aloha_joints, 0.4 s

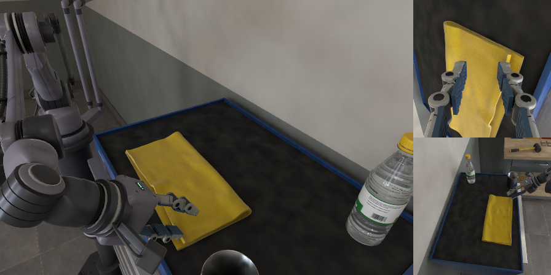R joints 51 45 104 45 98 -8, 488 -338 60, 45 54 -71, -45 -54 -71, 36. Camera 584 -611 424, -16 81 -56, 98 20 2
[0.887, 0.794, 1.820, 0.777, 1.706, -0.137, 0.34]

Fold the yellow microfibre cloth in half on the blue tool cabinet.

[0.910, 0.767, 1.801, 0.774, 1.722, -0.154, 0.34]
